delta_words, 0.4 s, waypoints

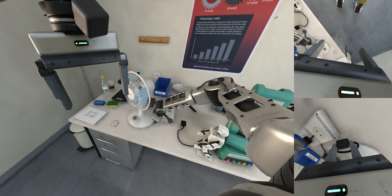R 88 545 540, 4 89 45, -56 39 -73, 39. L -108 124 193, 0 100 0, -90 0 -44, 110. Camera 607, 0 56 83, 100 0 0

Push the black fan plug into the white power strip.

R right 8 up 7 near 4 tipnear 4 cw 3 tipright 1 close 10 L right 0
